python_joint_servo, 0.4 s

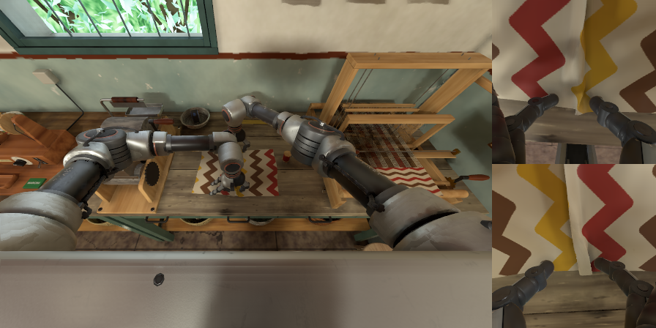R joints 68 -8 -79 31 -113 78 129, 640 46 913, 1 -1 -100, 1 100 -1, 49, tips 0 -34 145, 23 102 129, 0 33 147, -23 102 129. L joints 67 22 -96 97 -114 79 -12, 428 49 902, 0 0 -100, -1 -100 0, 37, tips 0 28 145, 23 -98 133, 0 -27 146, -23 -98 133. Torso joints 839. Base. Head 0 56. Camera 121 0 1557, 56 0 -83, 0 -100 0
right.servo_j([1.189, -0.134, -1.382, 0.535, -1.980, 1.366, 2.259])
right.gripper.move(0.049)
right.move_thumb(0.000, -0.034, 0.145)
right.move_index(0.023, 0.102, 0.129)
right.move_middle(0.000, 0.033, 0.147)
right.move_ring(-0.023, 0.102, 0.129)
left.servo_j([1.168, 0.379, -1.677, 1.687, -1.984, 1.375, -0.207])
left.gripper.move(0.037)
left.move_thumb(0.000, 0.028, 0.145)
left.move_index(0.023, -0.098, 0.133)
left.move_middle(0.000, -0.027, 0.146)
left.move_ring(-0.023, -0.098, 0.133)
torso.move(0.839)
base.move(0.000, 0.000, 0.000)
head.move(0.000, 0.977)

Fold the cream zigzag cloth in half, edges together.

right.servo_j([1.181, -0.160, -1.385, 0.483, -1.986, 1.349, 2.239])
right.gripper.move(0.050)
right.move_thumb(0.000, -0.035, 0.145)
right.move_index(0.023, 0.102, 0.130)
right.move_ring(-0.023, 0.103, 0.129)
left.servo_j([1.160, 0.391, -1.674, 1.689, -1.987, 1.355, -0.216])
left.move_index(0.023, -0.103, 0.129)
left.move_middle(0.000, -0.027, 0.147)
left.move_ring(-0.023, -0.103, 0.129)
